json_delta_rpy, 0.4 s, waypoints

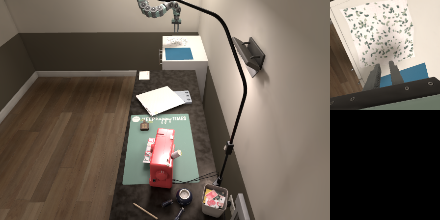R 532 -23 158, 1 0 -100, 100 -9 1, 24. Base. Camera 386 -2605 1148, 0 76 -65, 100 -1 0

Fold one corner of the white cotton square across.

{"arm": {"position": {"x": 69.3, "y": -24.2, "z": -57.6}, "rotation": {"roll": 0.1, "pitch": 0.0, "yaw": -26.8}}}
